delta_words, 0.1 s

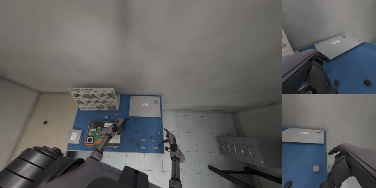R 222 987 -45, -43 89 15, 39 3 92, 71, tips 15 -12 123, 26 104 124, 5 44 74, -11 40 66, -27 38 59. L -147 986 63, 43 89 -13, -25 -3 -97, 69, tips 15 12 123, 26 -101 126, 5 -43 74, -11 -40 66, -27 -38 60. Base. Head 19 69. Camera 1843, 0 93 36, 100 0 0

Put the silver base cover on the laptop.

R right 0t500500500i500500500m500500501r500500500l500499501 L right 0 close 1t500500500i500497499m500500500r500500500l500500500 B505499504
